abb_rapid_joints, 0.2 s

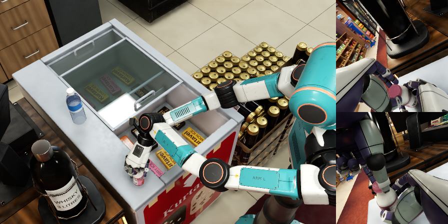R joints 45 23 -55 55 113 -34 -6, 628 -23 349, -14 83 -54, 99 17 0, 35, tips 16 19 122, 22 70 123, 4 69 123, -12 63 119, -28 65 108. L joints 69 -8 -73 44 26 -99 107, 630 -19 409, 0 0 -100, -50 -87 0, 24, tips 14 -23 122, 25 -61 122, 6 -64 123, -8 -28 64, -17 -32 57. Torso joints 564. Camera 466 677 1683, 3 -61 -79, -100 -4 -1
T_ROB_R: MoveAbsJ [45.3,23.2,-54.5,55.2,112.8,-34.4,-6.4], vmax, fine, tool0;
T_ROB_R: g_MoveTo 35.3;
T_ROB_R: Set_thumb [16.0,19.0,121.8];
T_ROB_R: Set_index [21.6,69.8,123.1];
T_ROB_R: Set_middle [3.9,68.8,122.7];
T_ROB_R: Set_ring [-12.2,63.4,119.5];
T_ROB_R: Set_little [-28.0,65.2,107.8];
T_ROB_L: MoveAbsJ [68.6,-8.2,-72.9,43.5,25.5,-99.3,106.9], vmax, fine, tool0;
T_ROB_L: g_MoveTo 24.4;
T_ROB_L: Set_thumb [14.5,-23.0,121.8];
T_ROB_L: Set_index [25.3,-60.5,122.4];
T_ROB_L: Set_middle [5.6,-64.2,122.6];
T_ROB_L: Set_ring [-7.7,-28.4,63.9];
T_ROB_L: Set_little [-17.2,-31.5,56.6];
Set_torso [564.4];

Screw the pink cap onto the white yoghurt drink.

T_ROB_R: MoveAbsJ [45.3,23.0,-54.7,54.9,112.7,-34.3,-6.4], vmax, fine, tool0;
T_ROB_R: g_MoveTo 20.5;
T_ROB_R: Set_thumb [17.2,43.3,114.9];
T_ROB_R: Set_index [20.9,55.8,120.2];
T_ROB_R: Set_middle [4.1,63.0,121.0];
T_ROB_R: Set_ring [-11.8,61.1,118.4];
T_ROB_R: Set_little [-27.9,65.2,107.8];
T_ROB_L: MoveAbsJ [69.3,-4.9,-77.0,49.0,28.9,-96.9,104.5], vmax, fine, tool0;
T_ROB_L: g_MoveTo 9.4;
T_ROB_L: Set_thumb [17.7,-53.2,110.0];
T_ROB_L: Set_index [21.7,-45.9,117.6];
T_ROB_L: Set_middle [5.3,-48.9,115.7];
T_ROB_L: Set_ring [-7.8,-28.4,62.7];
T_ROB_L: Set_little [-16.2,-30.9,58.0];
